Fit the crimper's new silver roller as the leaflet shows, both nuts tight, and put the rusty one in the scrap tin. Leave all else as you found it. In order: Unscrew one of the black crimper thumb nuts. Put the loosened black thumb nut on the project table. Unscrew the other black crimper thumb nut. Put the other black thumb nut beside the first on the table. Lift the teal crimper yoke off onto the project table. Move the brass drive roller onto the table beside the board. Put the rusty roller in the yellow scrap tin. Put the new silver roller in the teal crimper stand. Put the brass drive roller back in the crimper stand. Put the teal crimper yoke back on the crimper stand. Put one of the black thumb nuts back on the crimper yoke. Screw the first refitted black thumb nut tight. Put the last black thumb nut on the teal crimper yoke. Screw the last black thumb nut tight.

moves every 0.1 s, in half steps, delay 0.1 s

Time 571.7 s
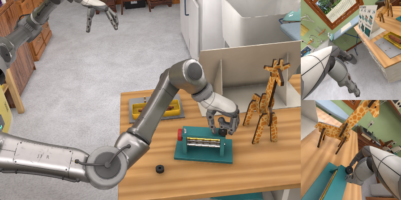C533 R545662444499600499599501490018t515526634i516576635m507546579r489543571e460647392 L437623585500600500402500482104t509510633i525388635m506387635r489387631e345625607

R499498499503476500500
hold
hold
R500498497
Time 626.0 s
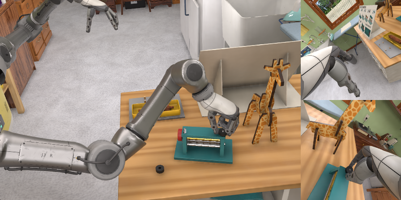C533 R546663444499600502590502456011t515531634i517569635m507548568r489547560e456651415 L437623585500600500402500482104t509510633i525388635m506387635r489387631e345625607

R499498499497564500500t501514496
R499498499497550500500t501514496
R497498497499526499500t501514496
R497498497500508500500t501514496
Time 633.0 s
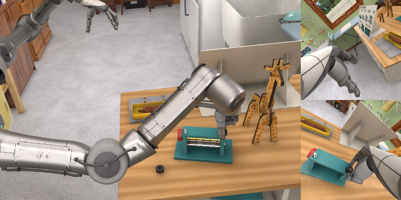C533 R546663444498600500534501594010t516533634i517573634m507547576r489544568e462640396 L437623585500600500402500482104t509510633i525388635m506387635r489387631e345625607

Rt501513496i501492498m500500497r500500497
R497498500t501513496m500500497r500500497
Rt501513497m500500497r500501497
Rt501513497m500500497r500501497
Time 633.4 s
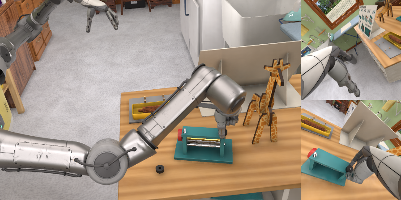C533 R546663444498600499534501594009t516534633i517573634m507547573r489544564e462641396 L437623585500600500402500482104t509510633i525388635m506387635r489387631e345625607

R497498497t501513496m500500497r500501497
Rt501513496m500500497r500501498
Rt501513496m500501498
Rt501513496m500501498r500502499
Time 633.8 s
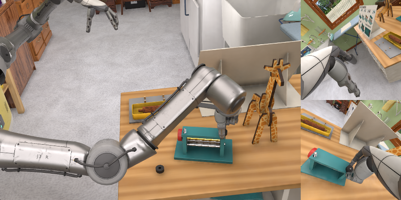C533 R546663444498600500534501594010t516534634i517573634m507548568r489546561e462641396 L437623585500600500402500482104t509510633i525388635m506387635r489387631e345625607

Rt501513496
Rt501513496
Rt501513496
Rt501513496
Rt501513496
R497498500500506500500t501513496
R497498500500530500500t501513496
R496498499500558500500t501513496
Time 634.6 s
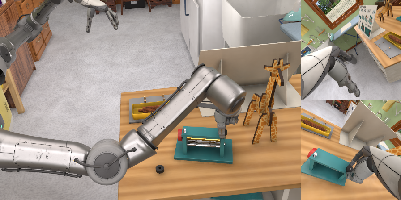C533 R546663444498600499537501593010t516534634i517573634m507548568r489547560e462643395 L437623585500600500402500482104t509510633i525388635m506387635r489387631e345625607

R494498497500574500500t501513496
R496498499500578500500t501512496
R497498500500578500500t501512497i501490498
R497498500499576499500t501512497
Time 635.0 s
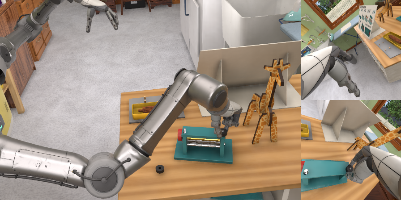C533 R545663444497600501579502562009t516535633i517574634m507548568r489547560e457654396 L437623585500600500402500482104t509510633i525388635m506387635r489387631e345625607

R497498500499576499500t501512497
R497498500497578500500t501512497
R497498500499578501500t501512496
R497498500497578500500t501512496
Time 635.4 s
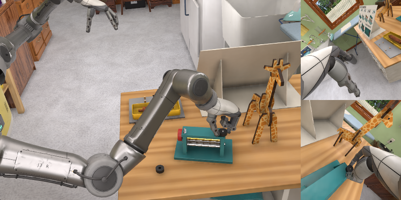C533 R545663444497600502599502511009t516535634i517574635m507548568r489547560e456657404 L437623585500600500402500482104t509510633i525388635m506387635r489387631e345625607

R497498500497576500500t501512496
R499498501497576500500t501512497
R499498501497574500500t501512497
R499498499497572500500t501512497
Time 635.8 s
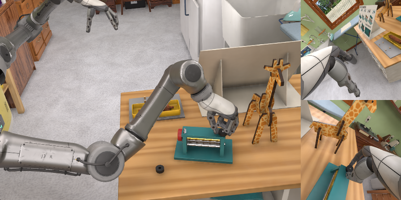C533 R545663445498600503590503457009t516535634i517574635m507548568r489547560e456652416 L437623585500600500402500482104t509510633i525388635m506387635r489387631e345625607

R499498499497570500500t501512496
R499498499497550500500t501512496
R497498497499524499500t501512496
Rt501512497
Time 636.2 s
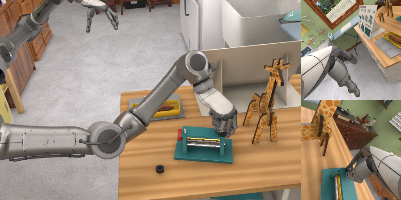C533 R545663445499600502565502424009t516535634i517574635m507548568r489547560e456645424 L437623586500600500402500482104t509510633i525388635m506387635r489387631e345624607

R497498497500500500500t501512497
R497498497500500500500t501511497i501491498
Rt500505498i500496499
Rt500499500i499500500
Ri500501500
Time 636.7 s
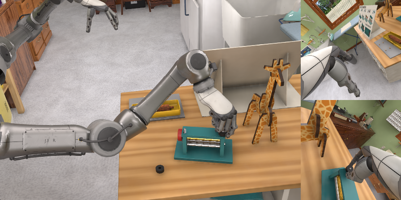C533 R545663445499600502564502424011t516534634i517575635m507548568r489547560e456645424 L437623585500600500402500482104t509510633i525388635m506387635r489387631e345625607

Rt500499500
Ri501501500
Rt500498500i500502500
Rt499494500i500506500m500499502r500499502
Rt498487500i499510500m500499506r500498505
Rt498487500i499509501m500498508r500499506
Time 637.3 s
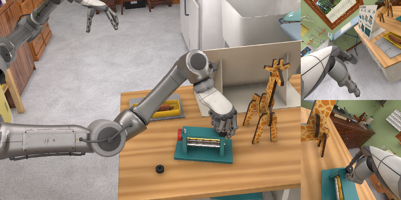C533 R545663445499600502564502424021t515527634i517582635m507547570r489546562e456645424 L437623585500600500402500482104t509510633i525388635m506387635r489387631e345625607

Rm500499508r500499506
Ri499501500m500500506r500499505
Rt500498500i500498500r500498504
Ri500497500m500501502r500499503
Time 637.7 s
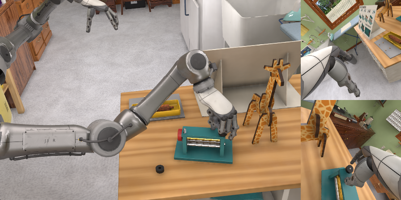C533 R545663445499600502564502424031t513518634i516586635m507547579r489544570e456645424 L437623585500600500402500482104t509510633i525388635m506387635r489387631e345625607

hold
hold
hold
R499498496500482500500
R500498497501456499500
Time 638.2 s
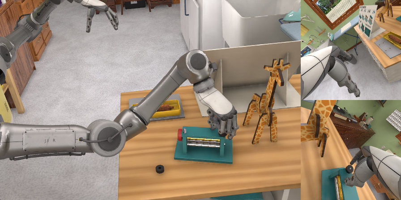C533 R545663445499600502568502427031t513518634i516584636m507547580r489544571e456646423 L437623586500600500402500482104t509510633i525388635m506387635r489387631e345625607

R500500494501440499500
R500498494501436499500
R500498494501438501500m500500501
R500498497501438501500
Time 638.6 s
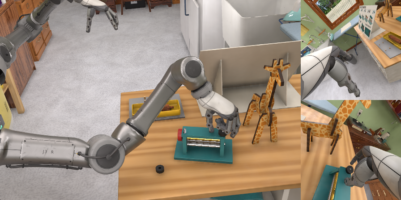C533 R545663445498600502593502463031t513518634i516584636m507547580r489544571e455654414 L437623585500600500402500482104t509510633i525388635m506387635r489387631e345625607

R500498497501436499500
R500498497501436499500
R499498496503438500500
R500498497503454500500
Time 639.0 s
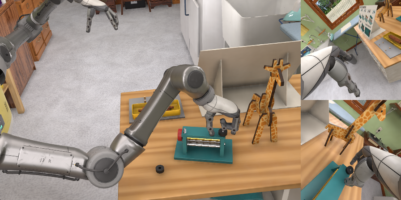C533 R545663445498600501600502508031t513518634i516584636m507547580r489544571e455657405 L437623585500600500402500482104t509510633i525388635m506387635r489387631e345625607

hold
hold
R497498497
hold
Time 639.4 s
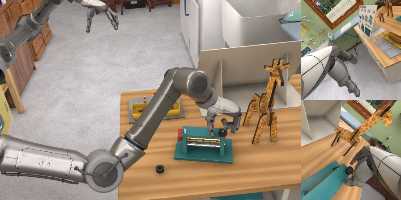C533 R546663445498600501598502517031t513518634i516584636m507547580r489544571e456657404 L437623586500600500402500482104t509510633i525388635m506387635r489387631e345625607

hold
R497498497
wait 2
Ri500499500
Rt501504500i500495500
Ri500495500
Rt501504500i500494500
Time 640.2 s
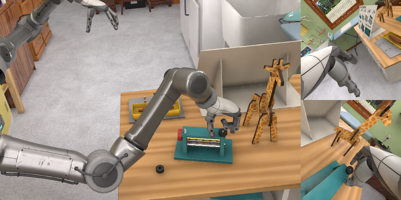C533 R545663445498600501599502517028t513519634i516581636m507547580r489544571e455657404 L437623585500600500402500482104t509510633i525388635m506387635r489387631e345625607

Rt501504500i500494500
Ri500494500
Rt501504500i500494500
Rt501504500i500494500
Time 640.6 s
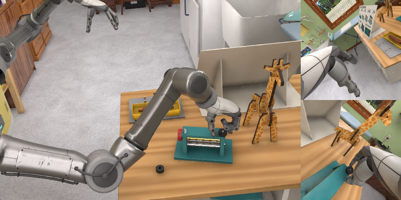C533 R545663445498600501599502517020t514524634i516574636m507547580r489544571e456657404 L437623585500600500402500482104t509510633i525388635m506387635r489387631e345625607

Rt501504500i500494500
Rt501504500i500499499
Rt501504500
Rt501504500
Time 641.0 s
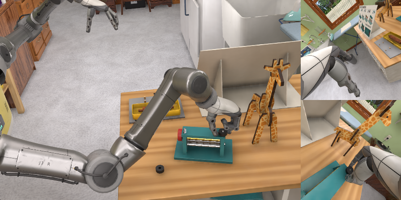C533 R546663445498600501599502517014t515529634i516571636m507547581r489544571e456657404 L437623585500600500402500482104t509510633i525388635m506387635r489387631e345625607

Rt501504500
Rt500501500
Rt500506499i501493499m500500498r500500499
Rt501511497i502488497m500500496r500500497
Rt501513496i502486496
Rt501514496i502486496m500500497r500500497
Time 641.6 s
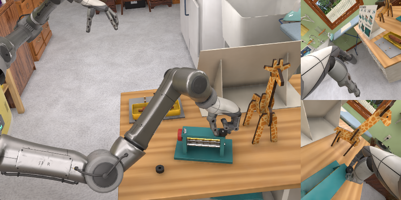C533 R545663445498600501598502517011t515531634i517570635m507548578r489544569e456657404 L437623585500600500402500482104t509510633i525388635m506387635r489387631e345625607

Rt501514496m500500497r500500497
Rt501514496m500500497r500500497
Rt501514496m500500497r500500497
Rt501513496m500500497r500501497
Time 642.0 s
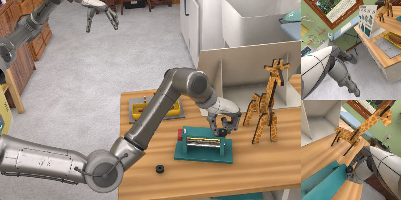C533 R545663445498600501598502517010t515532634i517570635m507548574r489544565e455657404 L437623585500600500402500482104t509510633i525388635m506387635r489387631e345625607

Rt501513496m500500497r500501497
Rt501513496m500500497r500501497
Rt501513496m500500497
R499498499500506500500t501514496m500501497r500501498
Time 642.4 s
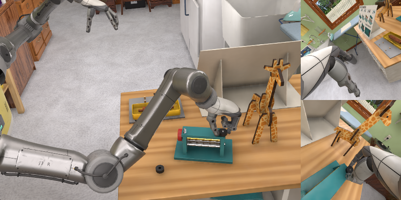C533 R545663445498600501598502517011t515532634i517570635m507548570r489545561e455657404 L437623585500600500402500482104t509510633i525388635m506387635r489387631e345625607

R499498499500530500500t501514496
R497498497500552500500t501514496r500502499
R499498499500562500500t501514496
R499498499500564500500t501514496
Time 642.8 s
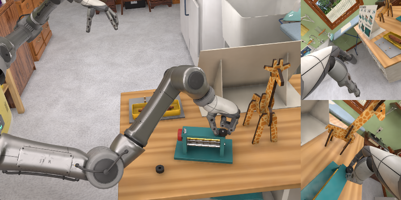C533 R546663445498600503599502486011t515531634i517570635m507549568r489547560e455656409 L437623585500600500402500482104t509510633i525388635m506387635r489387631e345625607

R496498499499564501500t501514497
R496498499497564500500t501514496
R499498499497564500500t501514496
R499498499499564501500t501514496
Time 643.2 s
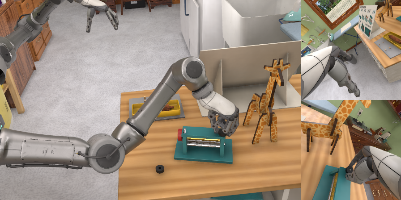C533 R546663445499600503582502443011t515531634i517570635m507549568r489547560e456651419 L437623585500600500402500482104t509510633i525388635m506387635r489387631e345625607

R497498497499558501500t501514496
R496498499499534499500t501514496
R496498499499512499500t501514496
Rt501514496
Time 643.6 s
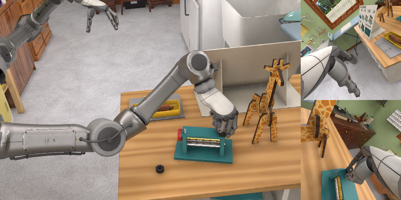C533 R545663445500600503565502424011t515531634i518570635m507549568r489547560e456645425 L437623585499600500402499482104t509510633i525388635m506387635r489387631e345625607

Rt502514496
R497498497t501509498i500491498
Rt500502500i500498500
Rt500499500i500501500
hold
Rt500499500
Rt500499500i500501500
Rt499496500i500503500
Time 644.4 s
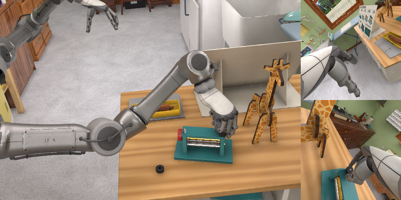C533 R545663445499600502564502424015t515529634i517572635m507549568r489547560e456645425 L437623585500600500402500482104t509510633i525388635m506387635r489387631e345625607

Rt499491500i500509500m500499505r500498504
Rt498487500i499511500m500499506r500497507
Rt498489500m499500506r500497507
Rt499496500m499500506r500499506
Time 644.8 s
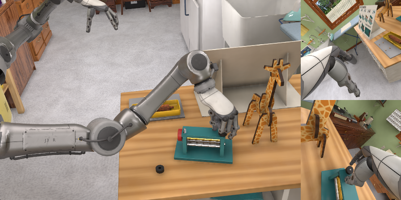C533 R545663445499600502564502424031t513517634i517583635m507548574r489544566e456645425 L437623585500600500402500482104t509510633i525388635m506387635r489387631e345625607

Rm500500506r500500504
Rm500499505r500500503
Rt500501500
hold
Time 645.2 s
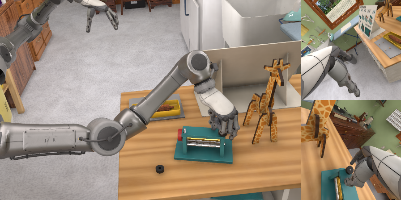C533 R545663445499600502564502424032t513517634i516584635m507547580r489544571e456645425 L437623585500600500402500482104t509510633i525388635m506387635r489387631e345625607

hold
R497498497501492499500
R497498497501468499500
R499498496500448500500
R499498496500438500500
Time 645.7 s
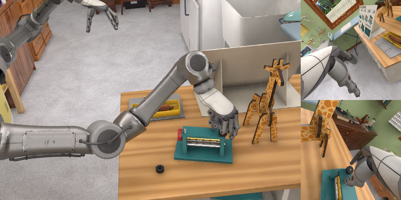C533 R545663445500600503575502434031t513517634i516584635m507547580r489544571e455650421 L437623586500600500402500482104t509510633i525388635m506387635r489387631e345625607

R499498496503436500500
R497500497503436500500
R499498496501438499500
R499498499501438499500
